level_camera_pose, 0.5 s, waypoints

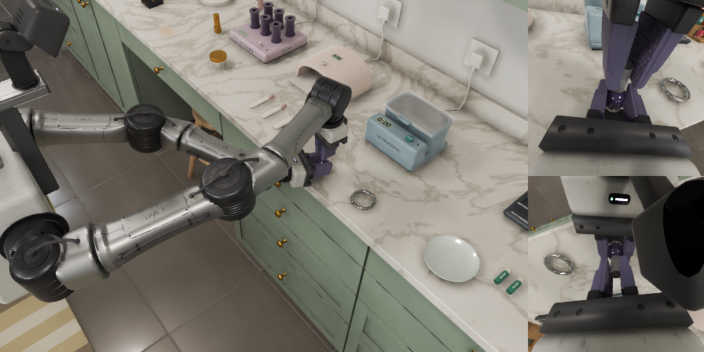R 132 852 852, 0 100 0, -51 0 86, 15. L 131 902 851, 94 17 30, 30 0 -95, 27. Base. Camera 927, -2 74 67, 100 3 0
R533713463500600500449500586015 L533725463594517530530500405027 B500500500

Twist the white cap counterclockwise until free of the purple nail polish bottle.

R533714463500600500449500586027 L533725463594517530530500405000
